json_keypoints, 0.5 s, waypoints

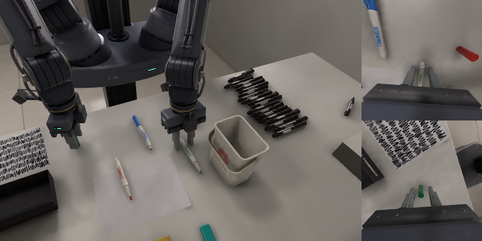R 409 -258 30, 0 0 -100, -92 39 0, 34. L 533 11 15, 18 0 -98, 0 100 0, 33. Camera 885 -222 556, -58 36 -73, 45 89 7
{"right": {"points": [408.6, -258.6, 150.4, 433.7, -268.9, 30.5, 383.8, -248.1, 30.4]}, "left": {"points": [511.6, 11.3, 133.3, 532.6, 37.6, 15.1, 532.8, -15.2, 15.1]}}

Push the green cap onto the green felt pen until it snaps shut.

{"right": {"points": [409.5, -258.7, 150.6, 418.3, -262.2, 30.5, 399.7, -254.5, 30.6]}, "left": {"points": [512.3, 10.8, 133.6, 532.5, 21.2, 15.3, 532.5, 1.2, 15.3]}}
